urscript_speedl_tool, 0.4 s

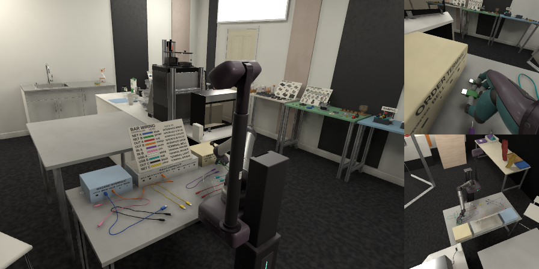R 166 876 1758, -29 88 37, 79 0 61, 4, tips 18 33 106, 18 60 108, 7 45 63, -10 42 56, -22 42 51. Base. Camera 901, 1 34 94, 100 -4 0

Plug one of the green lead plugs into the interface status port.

speedl(in_tool([0.002, 0.002, -0.065, -0.01, 0.29, 0.00]), a=5)
rq_move(255)
set_thumb([0.000, 0.000, 0.000])
set_index([0.000, 0.000, 0.000])
set_middle([0.000, 0.000, 0.000])
set_ring([0.000, 0.000, 0.000])
set_little([0.000, 0.000, 0.000])
set_base([0.000, 0.000, 0.000])
